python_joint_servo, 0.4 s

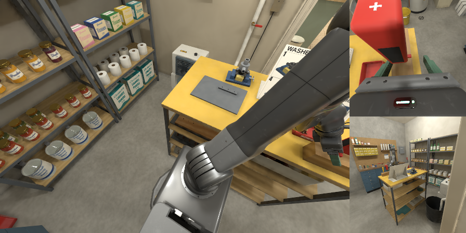R joints 40 32 113 -84 35 126, 359 -420 1013, -3 -71 -71, -100 5 0, 85. Torso joints 487. Base. Head 29 54. Camera -106 33 1518, 51 28 -81, 48 -88 0
arm.servo_j([0.691, 0.557, 1.977, -1.473, 0.603, 2.207])
arm.gripper.move(0.085)
torso.move(0.487)
base.move(0.000, 0.000, 0.000)
head.move(0.500, 0.950)

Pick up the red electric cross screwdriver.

arm.servo_j([0.642, 0.511, 1.908, -1.177, 0.628, 1.936])
arm.gripper.move(0.062)
head.move(0.498, 0.948)
